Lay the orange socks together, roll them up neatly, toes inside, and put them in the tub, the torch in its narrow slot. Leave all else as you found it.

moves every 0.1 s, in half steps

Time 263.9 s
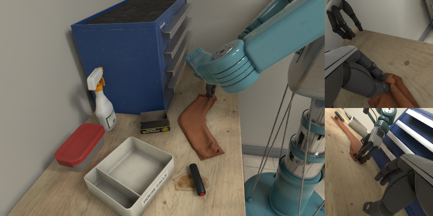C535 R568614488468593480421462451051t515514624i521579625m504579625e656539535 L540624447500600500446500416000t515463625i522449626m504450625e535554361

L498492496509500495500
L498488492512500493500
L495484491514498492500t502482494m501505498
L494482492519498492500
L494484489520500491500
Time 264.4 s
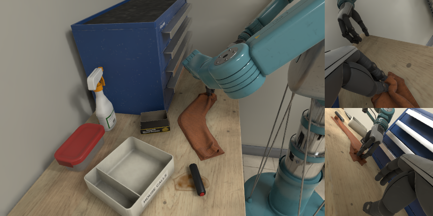C535 R568614488468593480421462451051t515514624i521579625m504579625e656539535 L540621445505599512447512416000t515463625i522449626m504450626e536555355

L493484488520500491500
L493486488520498491500
L494490489519500492500
L494494489514500492500
hold
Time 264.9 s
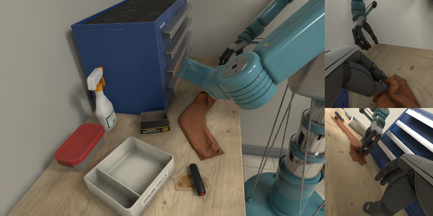C535 R568614488468593480421462451051t515514624i521579625m504579625e656539535 L538618443512595528449530419000t515463625i522449626m504450626e539557348

L499498498504500498500
hold
Lt502482494
hold
L497500499503498501500
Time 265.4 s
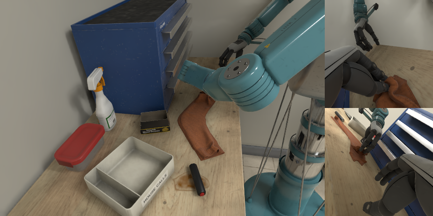C535 R568614488468593480421462451051t515514624i521579625m504579625e656539535 L538617443513595529449532420000t515463625i522449626m504449626e540557348

L495498496512496501500
L493498490520494499500
L492500486524492498500
L491500484526490497500
L491500484529490498500
